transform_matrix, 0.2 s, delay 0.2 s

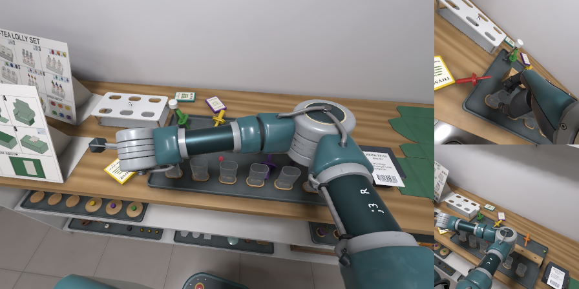R 391 236 975, 0 0 -100, 99 14 0, 24, tips 15 25 124, 24 64 125, 7 64 125, -10 40 62, -21 39 56. Base. Head 15 52. Camera 126 19 1446, 60 16 -79, 25 -97 0
matrix: -0.143 0.990 0.002 0.391 0.990 0.143 0.000 0.236 -0.001 0.002 -1.000 0.975; gripper: 0.024; thumb: 0.015 0.025 0.124; index: 0.024 0.064 0.125; middle: 0.007 0.064 0.125; ring: -0.010 0.040 0.062; little: -0.021 0.039 0.056
base: 0.000 0.000 0.000
head: 0.256 0.905

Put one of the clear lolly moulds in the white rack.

matrix: -0.143 0.990 0.002 0.397 0.990 0.143 -0.001 0.245 -0.001 0.002 -1.000 1.022; gripper: 0.009; thumb: 0.016 0.041 0.120; index: 0.023 0.055 0.124; middle: 0.006 0.057 0.122; ring: -0.009 0.040 0.057; little: -0.020 0.040 0.052
